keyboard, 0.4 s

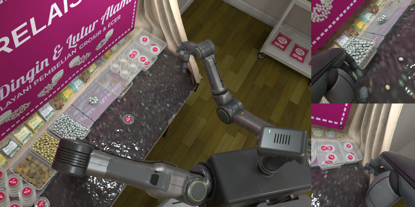R 356 1364 1137, -8 100 -3, -18 2 98, 114, tips 18 -13 147, 25 124 148, 5 125 149, -15 125 145, -33 123 122. L -96 1510 623, -2 100 0, 54 1 -84, 12, tips 20 -35 128, 21 -77 130, 8 -52 89, -12 -48 78, -26 -46 71. Camera 2327, 13 84 53, 99 -16 0

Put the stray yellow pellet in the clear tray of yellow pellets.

L> d4 f5 s11
